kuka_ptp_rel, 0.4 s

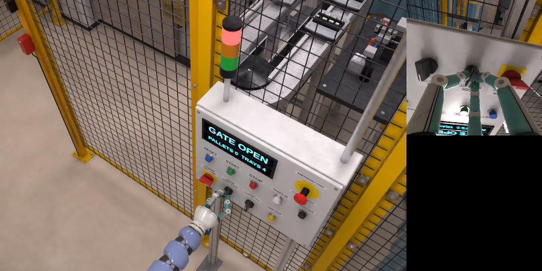R joints -61 10 13 15 -50 -1 2, 776 431 1101, 71 71 0, -67 66 34, 5, tips 0 -17 146, 6 4 145, -5 5 146. Torso joints 764. Camera 579 -243 2390, 10 59 -80, 99 -16 1

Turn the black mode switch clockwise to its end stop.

PTP_REL {A1 -0.32, A2 -0.04, A3 0.33, A4 0.06, A5 5.76, A6 -0.04, A7 4.30}
GRIP(3.5)
